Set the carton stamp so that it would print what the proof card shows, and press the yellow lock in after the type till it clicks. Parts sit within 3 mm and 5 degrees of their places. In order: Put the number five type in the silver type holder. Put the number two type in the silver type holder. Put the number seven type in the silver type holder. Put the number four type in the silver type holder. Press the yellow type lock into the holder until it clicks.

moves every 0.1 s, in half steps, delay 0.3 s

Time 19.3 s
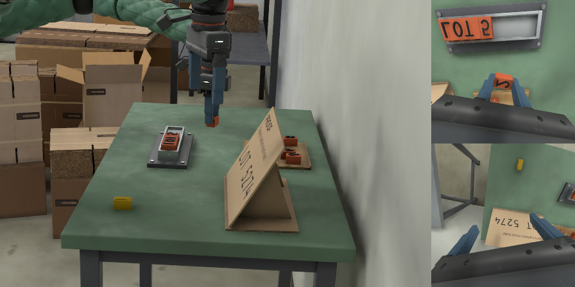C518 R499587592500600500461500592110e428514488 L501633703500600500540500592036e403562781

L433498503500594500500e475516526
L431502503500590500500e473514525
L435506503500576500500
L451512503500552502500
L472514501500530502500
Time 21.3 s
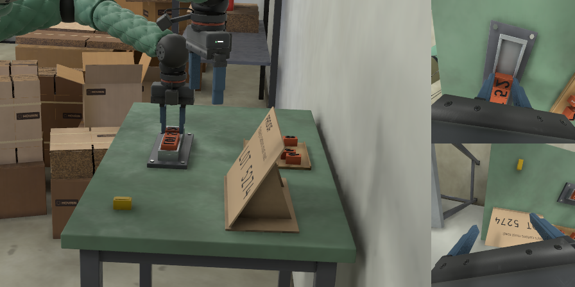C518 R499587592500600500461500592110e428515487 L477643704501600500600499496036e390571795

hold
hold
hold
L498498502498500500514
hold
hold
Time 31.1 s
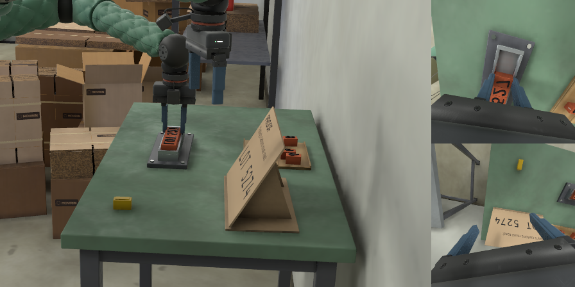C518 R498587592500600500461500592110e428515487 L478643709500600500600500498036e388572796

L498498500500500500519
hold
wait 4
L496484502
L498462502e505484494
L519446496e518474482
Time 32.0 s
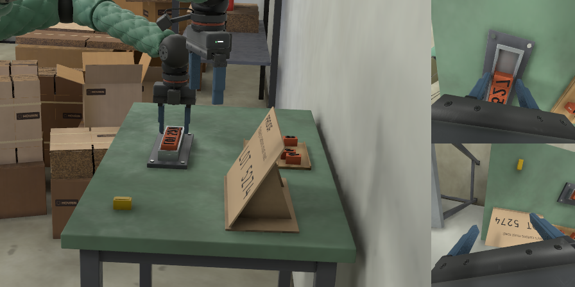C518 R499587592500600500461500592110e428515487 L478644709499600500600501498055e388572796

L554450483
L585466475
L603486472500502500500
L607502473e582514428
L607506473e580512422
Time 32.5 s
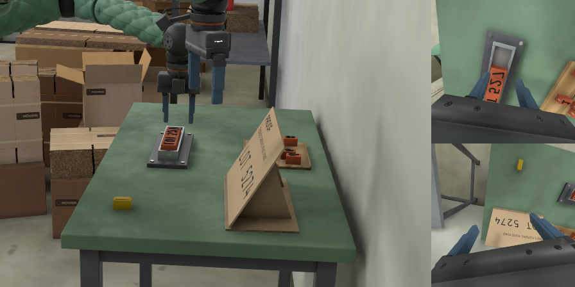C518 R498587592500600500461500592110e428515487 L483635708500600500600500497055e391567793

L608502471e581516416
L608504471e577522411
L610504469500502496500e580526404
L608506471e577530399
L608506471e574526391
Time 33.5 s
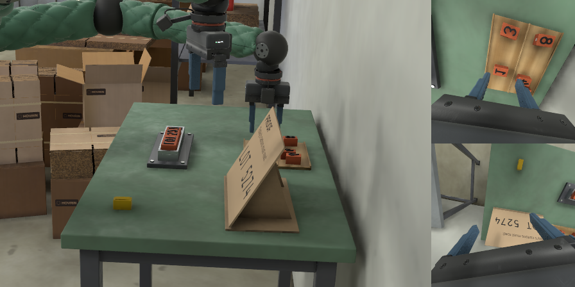C518 R499587592500600500461500592110e428515488 L540637692499600500600501496055e427572752

L510520499
L502508504
hold
L496498502
hold
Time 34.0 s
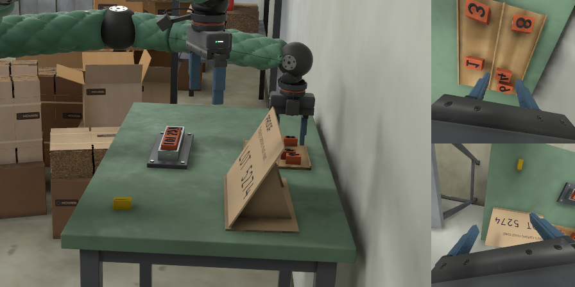C518 R499587592500600500461500592110e428514488 L553643689500600500600500496055e435578737

hold
hold
hold
hold
L496496502
hold
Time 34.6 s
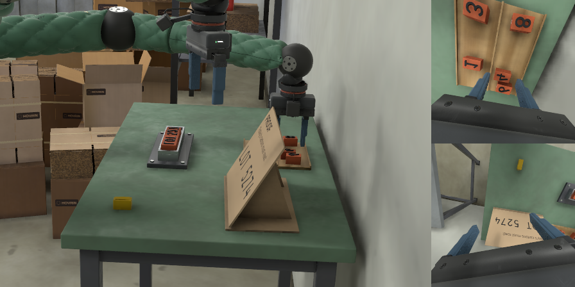C518 R499587592500600500461500592110e428514488 L553643689500600500600500496055e435579737

L496496502
hold
L496496502
hold
L496502502500502500500
L494514501498506500500
L494524499498506500500
L496526502e513524475
L496520500
L496506502500500500500
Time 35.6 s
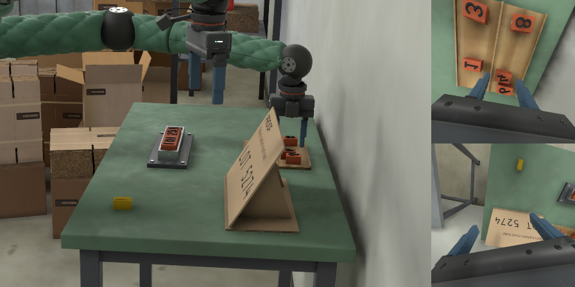C518 R498587592500600500461500592110e428514488 L553644689500600500600500494055e435580738

L496500502
hold
hold
hold
L498496500500500500471
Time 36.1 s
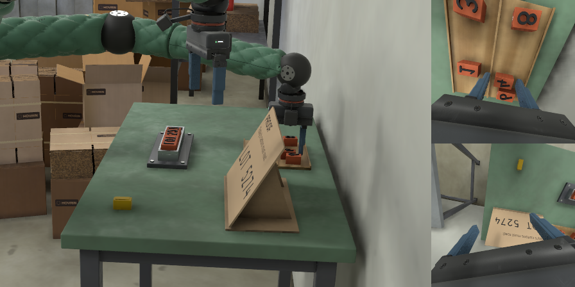C518 R498587592500600500461500592110e428514488 L553649689500600500600500493055e435581738

hold
hold
L496496502
hold
hold
L496484502
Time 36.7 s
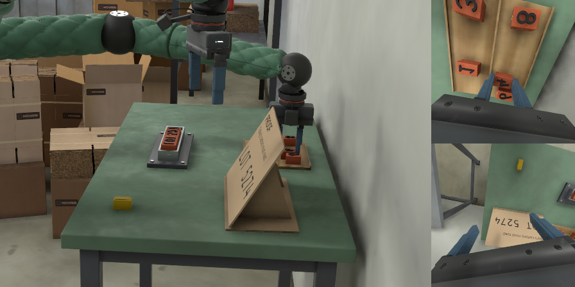C518 R499587592500600500461500592110e428514488 L553649689500600500600500493036e435581737

L496464502
L487442505
L473430509e493470507
L448436519
L423454528500498500500
L404476536
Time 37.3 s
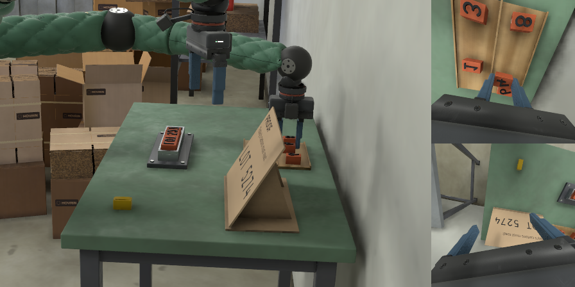C518 R499587592500600500461500592110e428514488 L553645689500600500600500493036e434579739

L395488540e449494587
L393496539500498502500e445496583
L394496537e446496575
L394496537500498502500e444500573
L396494538e441500570
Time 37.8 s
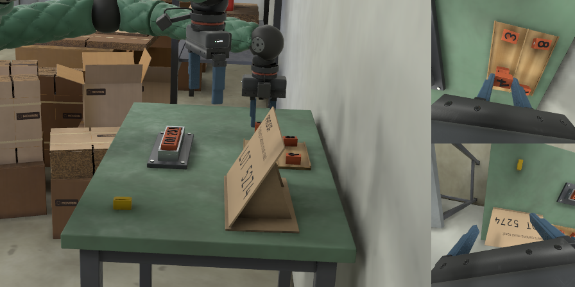C518 R498587593500600500461500592110e428514488 L535633695501600500600499494036e422570760

L393496539498498502500e439502568
L391498539e437502564
L393498539500498502500
L398498538
L406500535500498502500
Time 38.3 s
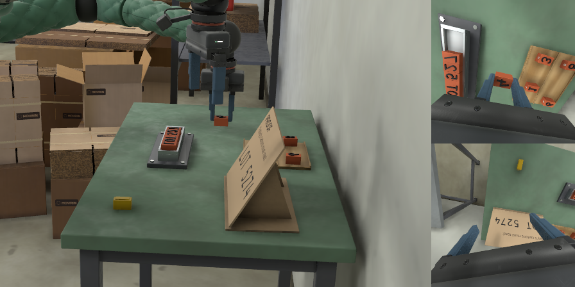C518 R498587592500600500461500592110e428515487 L506633706501600500600499495036e404567782

L421504528
L442510520
L465516512e485510513
L483516506
L492508503
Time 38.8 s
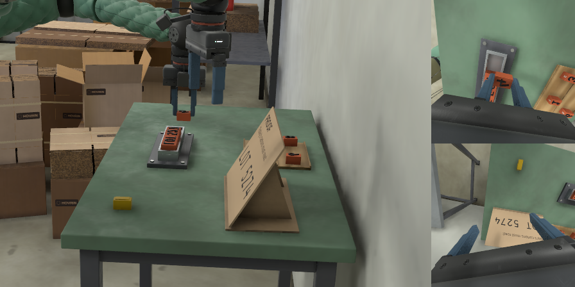C518 R498587592500600500461500592110e428515487 L484633714500600500600500497036e386567797

hold
hold
hold
hold
hold
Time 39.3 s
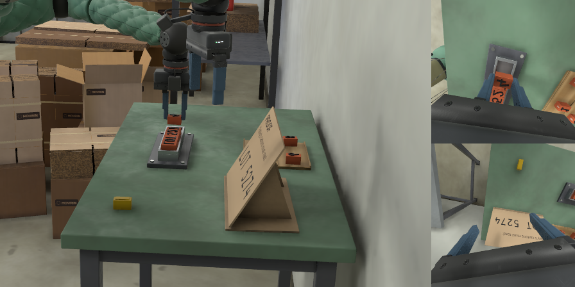C518 R499587592500600500461500592110e428515487 L478636716500600500600500497036e383568799

hold
hold
L498498500
hold
L498498500
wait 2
L500508500
L500518500
L498524502
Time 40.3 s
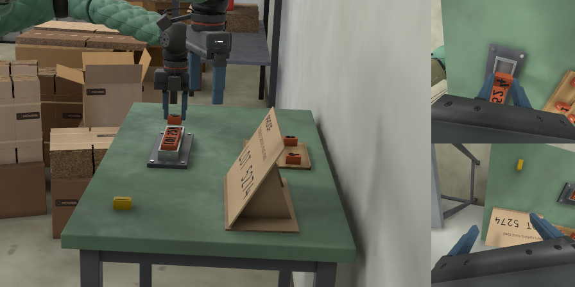C518 R498587592500600500461500592110e428515487 L478636716500600500600500497036e383568799

L498520502
L498516502
L496512500
L496510496
L499508494
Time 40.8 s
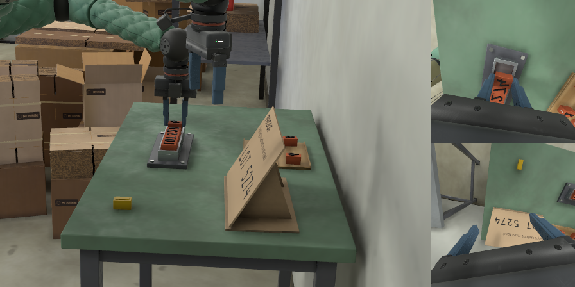C518 R499587592500600500461500592110e428515487 L478641716500600500600500497036e384571799

L498502496
hold
hold
hold
hold
L498500500500500498519
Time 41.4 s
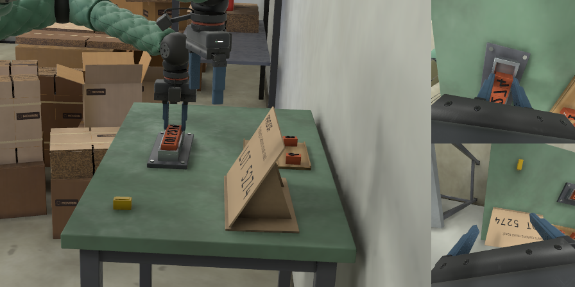C518 R498587592500600500461500592110e428515488 L478643715499600500600501497036e385572799

hold
L498498500
hold
L496482502
L496460500e505482494
L494446479e513474487
L486448442e531478475
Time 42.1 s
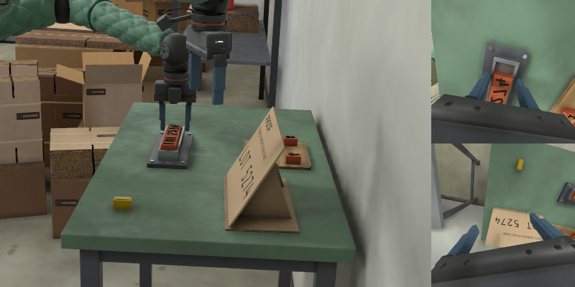C518 R499587592500600500461500592110e428515487 L478644715500600500600500497055e385572799

L479464409e546486464
L477484393e557492456
L475498389e561496450
L473502387498498500500e564496444
L473502389
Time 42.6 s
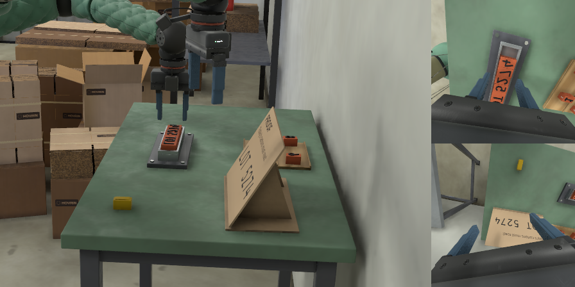C518 R498587592500600500461500592110e428515487 L476634705501600500600499497055e388566795

L471502386
L473502387500498500500
L475502389e566500428
L473502387e564498424
L473502389e563500418
